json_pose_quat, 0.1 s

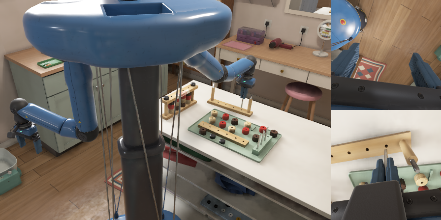R 395 -727 917, 0 0 -100, -77 -64 0, 7. L 220 471 882, 0 0 -100, 64 77 0, 94. Base. Camera -1007 152 1768, 82 -23 -52, -26 -97 2
{"right": {"position": [0.395, -0.727, 0.917], "rotation": [0.001, -0.906, 0.424, 0.001], "gripper": 0.007}, "left": {"position": [0.220, 0.471, 0.882], "rotation": [0.001, 0.343, 0.939, 0.000], "gripper": 0.094}, "base": [0.000, 0.000, 0.000]}

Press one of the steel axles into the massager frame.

{"right": {"position": [0.394, -0.729, 0.910], "gripper": 0.000}, "left": {"position": [0.219, 0.472, 0.882]}}
